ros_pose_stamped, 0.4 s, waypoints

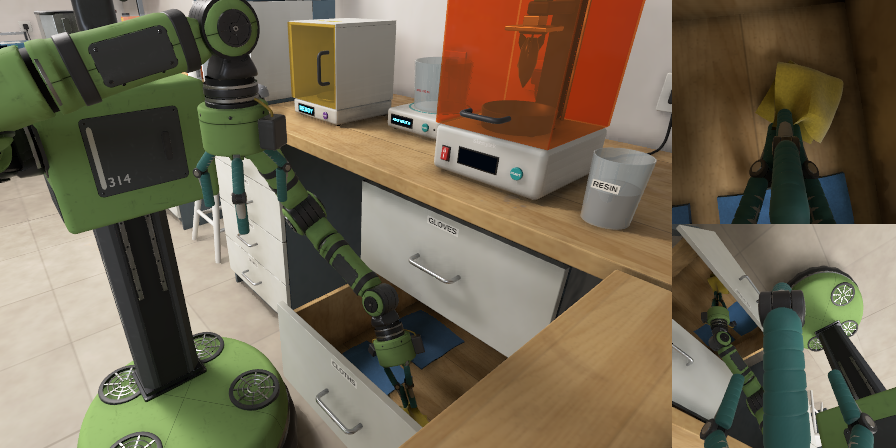R 410 52 937, 0 0 -100, 0 -100 0, 102. L 478 353 406, 56 -10 -82, 25 -92 29, 7. Camera 900 -176 1196, -70 54 -47, 62 78 -1
right_pose: {position: {x: 0.4103, y: 0.0515, z: 0.9372}, orientation: {x: -1.000, y: -0.001, z: 0.000, w: 0.000}}
right_gripper: {position: 0.1019}
left_pose: {position: {x: 0.4776, y: 0.3529, z: 0.4065}, orientation: {x: 0.939, y: 0.167, z: 0.282, w: 0.103}}
left_gripper: {position: 0.0072}

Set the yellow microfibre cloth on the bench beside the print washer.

right_pose: {position: {x: 0.4103, y: 0.0515, z: 0.9407}, orientation: {x: -1.000, y: -0.001, z: 0.000, w: 0.000}}
right_gripper: {position: 0.1020}
left_pose: {position: {x: 0.4919, y: 0.3377, z: 0.4479}, orientation: {x: 0.937, y: 0.252, z: 0.235, w: 0.063}}
left_gripper: {position: 0.0047}
